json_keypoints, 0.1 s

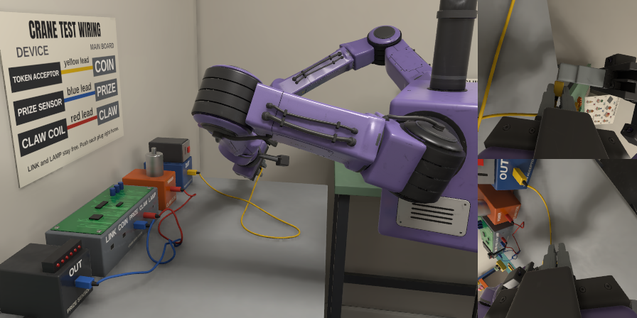R 515 -131 85, 19 54 -82, -28 -77 -57, 7. L 479 -113 80, 14 -84 -52, -20 -54 82, 15. Base. Camera 31 923 433, 42 -86 -28, -90 -44 0
{"right": {"points": [491.7, -195.6, 183.5, 518.6, -120.8, 92.6, 511.0, -141.5, 77.3]}, "left": {"points": [462.2, -11.5, 142.2, 475.1, -122.0, 93.9, 482.1, -103.2, 65.4]}, "base": [0.0, 0.0, 0.000]}

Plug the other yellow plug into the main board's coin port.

{"right": {"points": [490.8, -195.9, 183.0, 521.1, -113.5, 98.1, 508.2, -148.7, 71.7]}, "left": {"points": [462.4, -11.4, 142.1, 476.8, -117.9, 87.8, 480.7, -107.2, 71.4]}, "base": [0.2, 0.0, 0.000]}
